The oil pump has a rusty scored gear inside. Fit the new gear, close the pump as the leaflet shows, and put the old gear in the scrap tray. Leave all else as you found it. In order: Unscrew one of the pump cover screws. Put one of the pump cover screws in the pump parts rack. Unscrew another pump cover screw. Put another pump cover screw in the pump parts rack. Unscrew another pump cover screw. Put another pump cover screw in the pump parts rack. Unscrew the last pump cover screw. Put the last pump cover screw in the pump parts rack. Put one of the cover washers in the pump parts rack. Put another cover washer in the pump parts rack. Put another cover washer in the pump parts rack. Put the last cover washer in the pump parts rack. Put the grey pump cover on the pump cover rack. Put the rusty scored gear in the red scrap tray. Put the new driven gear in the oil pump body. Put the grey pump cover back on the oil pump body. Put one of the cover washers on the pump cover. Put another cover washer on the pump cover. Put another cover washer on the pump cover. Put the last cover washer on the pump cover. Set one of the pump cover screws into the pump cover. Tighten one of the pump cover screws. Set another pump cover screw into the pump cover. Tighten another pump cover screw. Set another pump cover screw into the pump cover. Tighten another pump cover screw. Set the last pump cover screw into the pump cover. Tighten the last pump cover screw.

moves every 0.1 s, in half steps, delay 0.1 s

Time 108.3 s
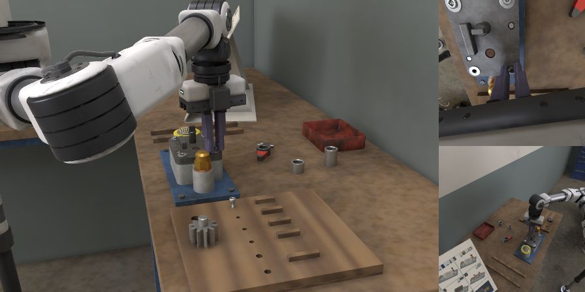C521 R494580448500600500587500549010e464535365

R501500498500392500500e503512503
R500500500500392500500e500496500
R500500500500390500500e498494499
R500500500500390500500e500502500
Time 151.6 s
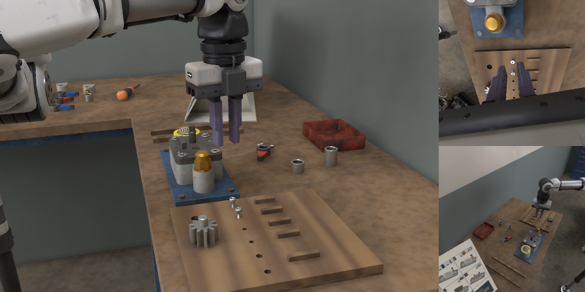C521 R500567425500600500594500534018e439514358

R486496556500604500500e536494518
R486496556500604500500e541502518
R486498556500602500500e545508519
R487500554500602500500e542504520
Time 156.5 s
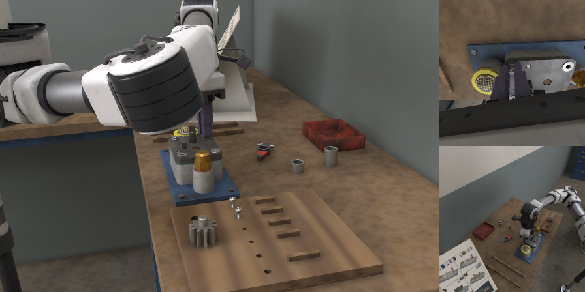C521 R489580471500600500551500414010e481534381

R500502500500392500500
R500502500500392500500e499500502
R500502500500390500500e498494499
R500502500500390500500
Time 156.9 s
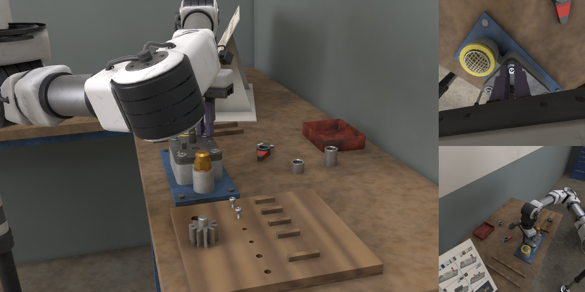C521 R489580470500600500597500476010e481535381

R500502500500390500500e500500500
R500502500499390502500e499494498
R500502500500392500500e501506502
R500502500500392500500e498496499
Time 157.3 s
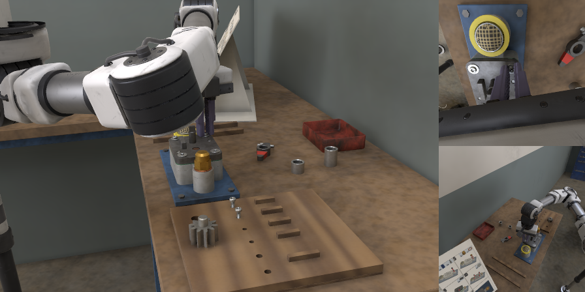C521 R489580470500600500584500554010e481534381

R500502500500390500500e499496502
R500502500500390500500e503512503
R500502500500390500500e499498502
R500502500500390500500e499496502
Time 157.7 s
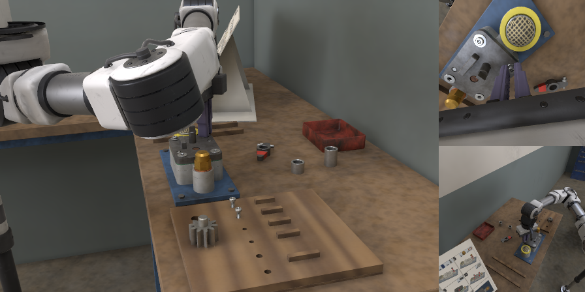C521 R489580470500600500520500598010e481535381

R500502500500390500500e503510505
R500502500500390500500e499496502
R500502500500392500500e499498502
R500502500500398500500
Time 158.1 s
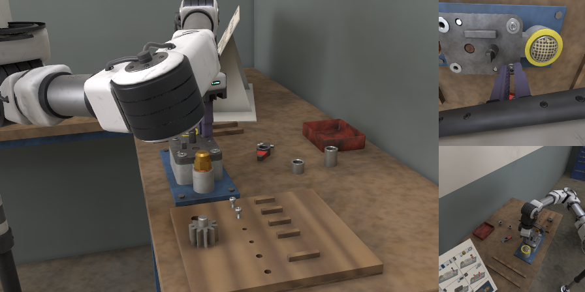C521 R489580470500600500444500583010e481535381

R499504502498408499500
R499502502500426500500
R499502502500446500500
R499502502500468500500
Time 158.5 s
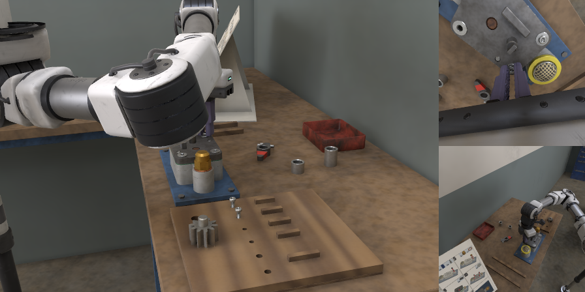C521 R489580470500600500403500526010e483539382

hold
hold
hold
R499502502502500501514
R499502502502500501508
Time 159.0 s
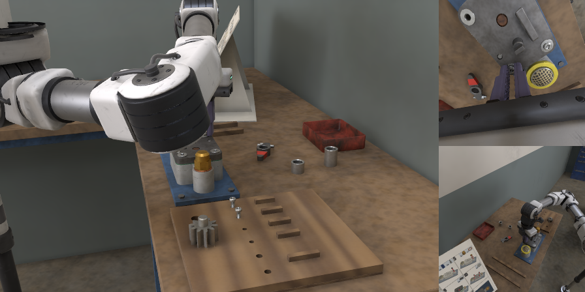C521 R489580470500600499401501517010e483540382

hold
hold
R500502500
hold
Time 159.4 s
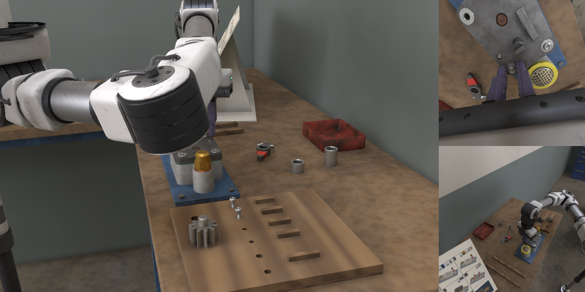C521 R489580471500600500401500516018e483540382

R500500500500506500500
R500500500500518500500
R500500500500536500500
R500500500500556500500
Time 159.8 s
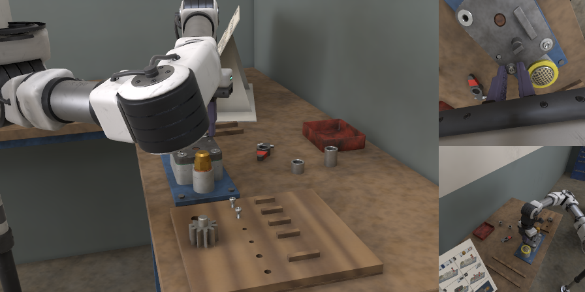C521 R489580471500600500402500522018e483540382

R500500500500578500500
R500500500500596500500
R498500499499606502500
R500500500500608500500
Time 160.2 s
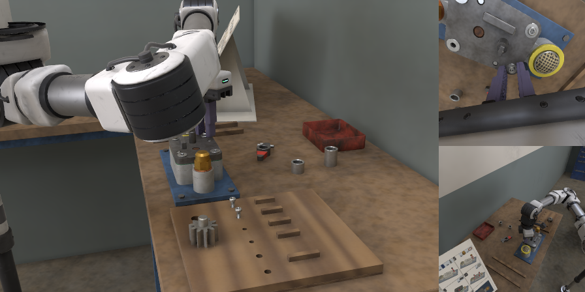C521 R489580470501600500427501569018e482535381

R500500500500610500500
R500500500500610500500
R500500500500610500500e484456498
R500500500500608500500e482454497
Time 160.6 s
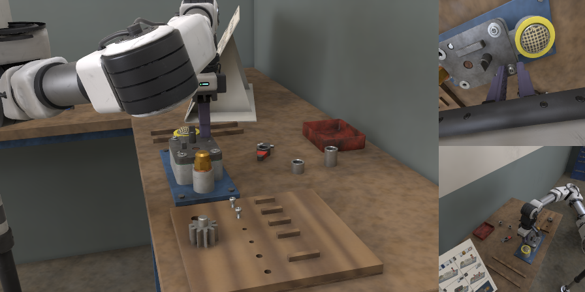C521 R489580470500600499499501600018e479527381

R498500499502608501500e484456500
R500500500502610501500
R500500500500610500500e494484500
R500500500500610500500e498496501
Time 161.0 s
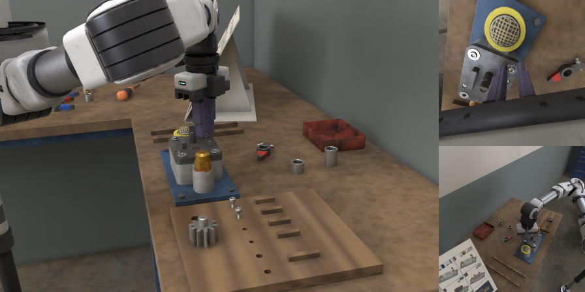C521 R489580470499600500578500563018e476517381

R500500500500608500500e498498499
R501500498500608500500e499500498
R501502498500610500500e501506498
R500500500501610498500e502506499
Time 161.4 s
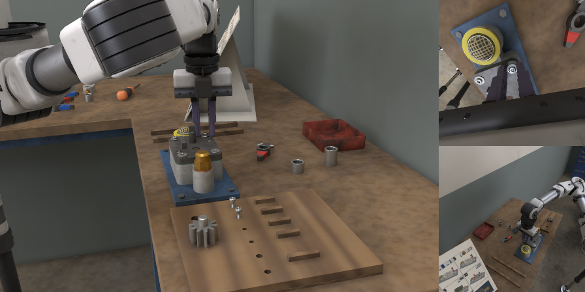C521 R489580470499600500599501489018e476517381

R500500500498610499500e498494501
R500500500500608500500e502502501
R502500501500608500500e498494501
R502500501500610500500e502502501
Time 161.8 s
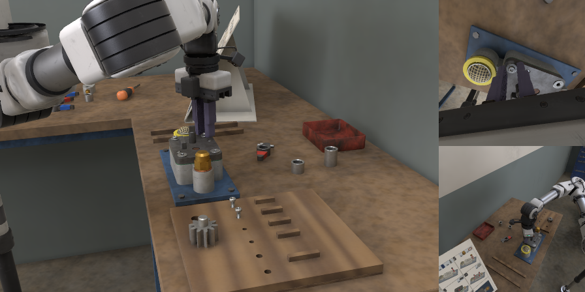C521 R489580470500600500569500427018e476517381

R500500500500610500500e499498502
R499500502500610500500e504508499
R500500500500610500500e500502500
R500500500500608500500e499498502
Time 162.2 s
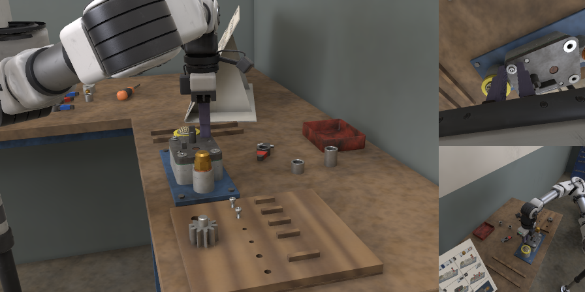C521 R489580471500600500496500400018e476517381

R500500500500602500500e500500500
R500500500500592500500e498494501
R500502500500574500500e493482502
R500500500500554500500e493480504
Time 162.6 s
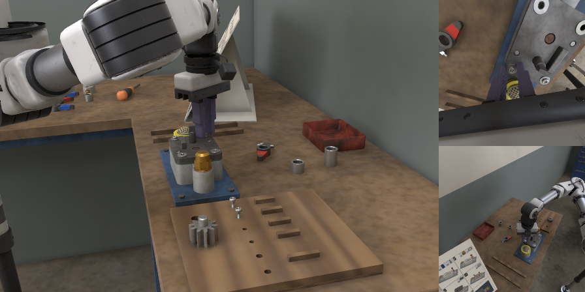C521 R489580471500600500429500429018e476517381

R498500499500532500500
hold
hold
hold
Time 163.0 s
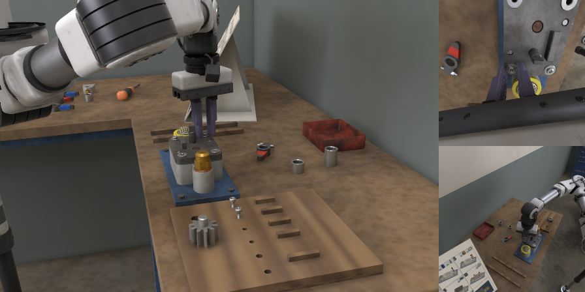C521 R489580471500600500413500451018e474514381

R500500500500500500482
hold
hold
hold
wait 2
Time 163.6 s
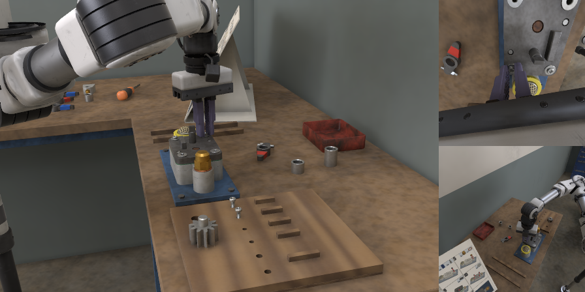C521 R489580471500600500413501451010e474514381

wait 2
R500500500500494500500
R500500500500484500500
R500500500500464500500
R500500500500442500500
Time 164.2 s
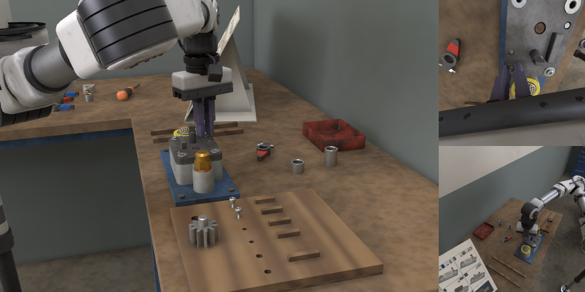C521 R489580471500600500420501440010e475515381

R500498500500422500500
R500498500498406499500e517540499
R500498500498394499500
R500498500500390500500
